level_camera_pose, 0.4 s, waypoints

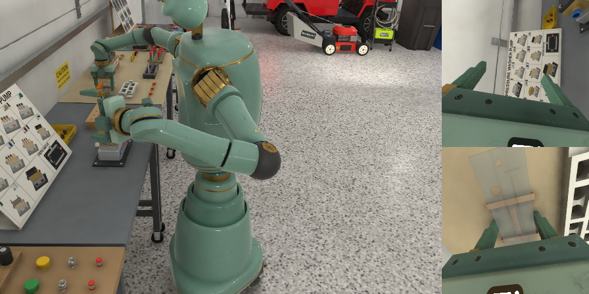R -573 702 1841, 0 100 0, 100 0 4, 67. L -323 418 896, -80 17 57, 14 99 -10, 110. Base. Camera 1567, 2 49 87, 100 -4 0
R357676710500600500600500504067 L419604474420517557514599490110 B500500500

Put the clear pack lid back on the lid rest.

R357676710501600500600499504091
